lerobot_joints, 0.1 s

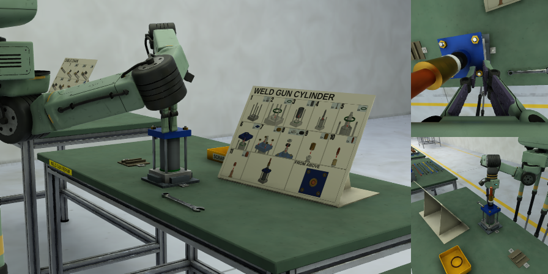R joints 61 102 -67 119 -70 95 69, 635 34 172, 11 11 -99, -10 -99 -12, 13. Torso joints 570. Base. Camera -193 -1353 408, 56 81 -17, 82 -57 0
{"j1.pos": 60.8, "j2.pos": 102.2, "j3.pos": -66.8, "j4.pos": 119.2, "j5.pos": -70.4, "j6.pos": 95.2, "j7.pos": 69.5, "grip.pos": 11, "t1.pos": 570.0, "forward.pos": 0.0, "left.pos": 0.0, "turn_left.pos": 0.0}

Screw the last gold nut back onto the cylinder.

{"j1.pos": 62.8, "j2.pos": 106.2, "j3.pos": -69.1, "j4.pos": 119.1, "j5.pos": -67.7, "j6.pos": 91.3, "j7.pos": 96.3, "grip.pos": 8, "t1.pos": 569.9, "forward.pos": 0.1, "left.pos": 0.1, "turn_left.pos": 0.0}
